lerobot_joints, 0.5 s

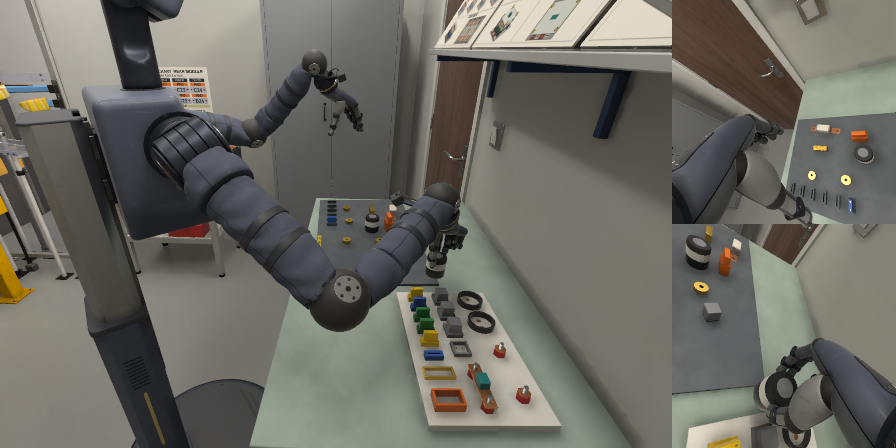R joints 25 53 -17 95 62 -68 -7, 564 -375 107, -1 1 -100, 94 35 0, 41, tips 15 18 124, 24 74 126, 6 74 125, -10 43 56, -22 42 51. L joints 72 11 -39 91 30 -111 41, 616 70 339, 0 0 -100, -100 0 0, 96, tips 15 12 123, 21 -106 124, 4 -106 125, -13 -107 122, -28 -104 102. Torso joints 790. Base. Camera -74 -816 572, 53 72 -45, 81 -59 0
{"right_j1.pos": 25.5, "right_j2.pos": 53.3, "right_j3.pos": -16.9, "right_j4.pos": 94.8, "right_j5.pos": 62.1, "right_j6.pos": -67.7, "right_j7.pos": -6.6, "right_grip.pos": 43, "right_thumb_x.pos": 14.9, "right_thumb_y.pos": 17.9, "right_thumb_z.pos": 124.3, "right_index_x.pos": 23.5, "right_index_y.pos": 73.7, "right_index_z.pos": 125.5, "right_middle_x.pos": 6.3, "right_middle_y.pos": 74.5, "right_middle_z.pos": 125.0, "right_ring_x.pos": -10.0, "right_ring_y.pos": 43.0, "right_ring_z.pos": 55.8, "right_little_x.pos": -22.0, "right_little_y.pos": 42.3, "right_little_z.pos": 50.8, "left_j1.pos": 71.6, "left_j2.pos": 10.5, "left_j3.pos": -38.8, "left_j4.pos": 90.6, "left_j5.pos": 30.4, "left_j6.pos": -110.9, "left_j7.pos": 41.4, "left_grip.pos": 100, "left_thumb_x.pos": 15.0, "left_thumb_y.pos": 12.0, "left_thumb_z.pos": 123.1, "left_index_x.pos": 21.1, "left_index_y.pos": -105.6, "left_index_z.pos": 124.2, "left_middle_x.pos": 4.0, "left_middle_y.pos": -106.2, "left_middle_z.pos": 125.3, "left_ring_x.pos": -12.6, "left_ring_y.pos": -106.9, "left_ring_z.pos": 121.5, "left_little_x.pos": -28.1, "left_little_y.pos": -104.4, "left_little_z.pos": 102.2, "t1.pos": 789.7, "forward.pos": 0.0, "left.pos": 0.0, "turn_left.pos": 0.0}

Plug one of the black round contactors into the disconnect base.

{"right_j1.pos": 27.5, "right_j2.pos": 54.5, "right_j3.pos": -14.5, "right_j4.pos": 81.6, "right_j5.pos": 61.4, "right_j6.pos": -64.6, "right_j7.pos": -8.4, "right_grip.pos": 27, "right_thumb_x.pos": 16.1, "right_thumb_y.pos": 35.1, "right_thumb_z.pos": 121.2, "right_index_x.pos": 22.6, "right_index_y.pos": 65.4, "right_index_z.pos": 124.2, "right_middle_x.pos": 6.1, "right_middle_y.pos": 66.1, "right_middle_z.pos": 122.8, "right_ring_x.pos": -10.3, "right_ring_y.pos": 42.4, "right_ring_z.pos": 56.0, "right_little_x.pos": -21.5, "right_little_y.pos": 41.9, "right_little_z.pos": 51.1, "left_j1.pos": 71.6, "left_j2.pos": 10.6, "left_j3.pos": -38.8, "left_j4.pos": 90.6, "left_j5.pos": 30.5, "left_j6.pos": -110.9, "left_j7.pos": 41.4, "left_grip.pos": 100, "left_thumb_x.pos": 15.0, "left_thumb_y.pos": 12.0, "left_thumb_z.pos": 123.1, "left_index_x.pos": 21.1, "left_index_y.pos": -105.6, "left_index_z.pos": 124.2, "left_middle_x.pos": 3.9, "left_middle_y.pos": -106.2, "left_middle_z.pos": 125.3, "left_ring_x.pos": -12.6, "left_ring_y.pos": -106.9, "left_ring_z.pos": 121.5, "left_little_x.pos": -28.2, "left_little_y.pos": -104.4, "left_little_z.pos": 102.2, "t1.pos": 789.8, "forward.pos": 0.0, "left.pos": 0.0, "turn_left.pos": 0.0}
